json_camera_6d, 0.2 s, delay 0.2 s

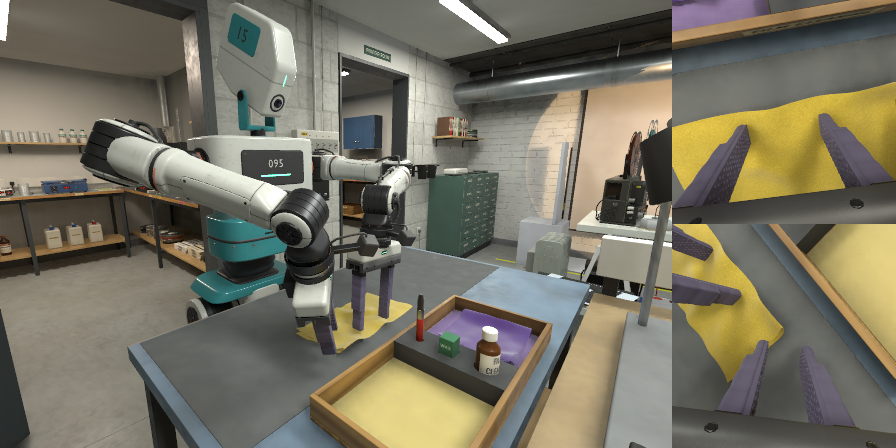R -12 197 570, 13 79 59, -4 60 -80, 35. L 78 205 709, -3 99 16, -71 9 -70, 77. Base. Camera 364, -1 -98 -20
{"right": {"position": [-0.012, 0.197, 0.570], "rotation": [0.990, -0.082, -0.112, -0.040, 0.602, -0.797], "gripper": 0.035}, "left": {"position": [0.078, 0.205, 0.709], "rotation": [0.702, 0.136, -0.699, -0.711, 0.088, -0.698], "gripper": 0.077}, "base": [0.000, 0.000, 0.000]}

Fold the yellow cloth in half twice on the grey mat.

{"right": {"position": [0.013, 0.208, 0.575], "rotation": [1.000, -0.014, 0.004, 0.013, 0.667, -0.745], "gripper": 0.028}, "left": {"position": [0.078, 0.208, 0.710], "rotation": [0.701, 0.138, -0.700, -0.712, 0.080, -0.697], "gripper": 0.077}, "base": [0.000, 0.000, 0.000]}
